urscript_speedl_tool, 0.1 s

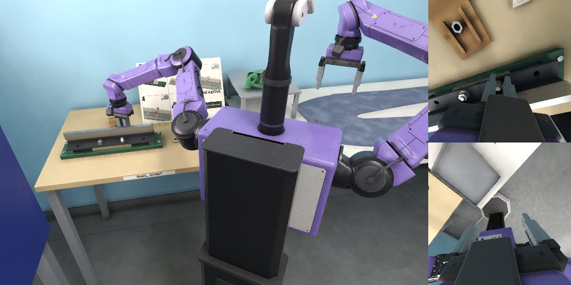R 374 359 835, 0 100 0, 91 0 -42, 94. L -404 666 1100, 0 100 2, 94 0 -33, 19. Base. Camera 1527, -1 56 83, 100 1 0

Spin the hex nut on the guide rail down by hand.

speedl(in_tool([0.000, 0.000, 0.000, 0.00, 0.00, 0.00]), a=5) # right
rq_move(0) # right
speedl(in_tool([0.000, 0.000, 0.000, 0.00, 0.00, 0.00]), a=5) # left
rq_move(214) # left
set_base([-0.002, 0.000, 0.01])
